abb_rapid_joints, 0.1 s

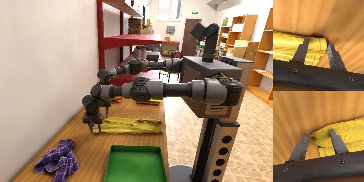R joints 89 7 -106 48 -71 15 51, 667 -136 828, 3 13 -99, -99 14 -1, 50. L joints 89 -12 -141 25 -44 56 55, 687 34 829, -6 -27 -96, 99 -14 -2, 42. Torso joints 684. Base. Camera 526 892 1414, -8 -93 -36, -100 7 4
T_ROB_R: MoveAbsJ [89.1,7.4,-106.0,47.7,-70.6,14.5,51.1], vmax, fine, tool0;
T_ROB_R: g_MoveTo 49.8;
T_ROB_L: MoveAbsJ [89.1,-11.9,-141.1,25.0,-44.1,55.9,54.8], vmax, fine, tool0;
T_ROB_L: g_MoveTo 42.4;
Set_torso [684.4];
Set_base [0.0,0.0,0.0];

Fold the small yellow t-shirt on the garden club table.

T_ROB_R: MoveAbsJ [88.3,7.2,-106.1,47.4,-70.0,14.1,51.0], vmax, fine, tool0;
T_ROB_L: MoveAbsJ [87.9,-12.3,-142.4,23.6,-42.7,56.5,55.7], vmax, fine, tool0;
